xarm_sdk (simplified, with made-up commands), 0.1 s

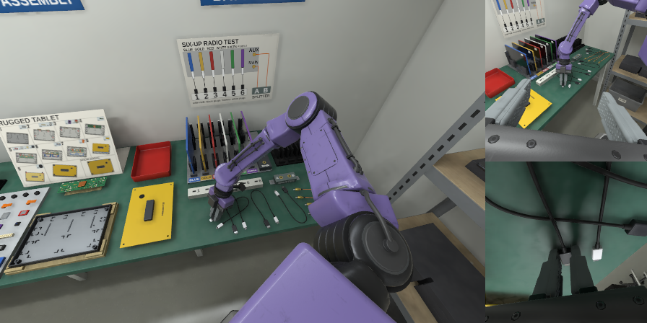R 460 -227 816, 0 37 -93, -100 0 0, 16. L 383 217 1187, 13 -95 -29, -98 -8 -18, 94. Base. Head -42 47. Camera 109 -54 1534, 51 -46 -73, -67 -74 0
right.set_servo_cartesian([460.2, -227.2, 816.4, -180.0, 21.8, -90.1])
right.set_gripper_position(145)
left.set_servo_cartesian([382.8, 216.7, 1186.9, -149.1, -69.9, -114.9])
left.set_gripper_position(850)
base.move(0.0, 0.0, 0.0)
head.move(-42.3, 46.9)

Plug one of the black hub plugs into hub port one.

right.set_servo_cartesian([460.3, -227.2, 822.3, -179.8, 21.8, -90.2])
right.set_gripper_position(1)
left.set_servo_cartesian([383.1, 216.8, 1186.9, -149.1, -69.9, -114.9])
base.move(-0.1, 0.0, 0.0)
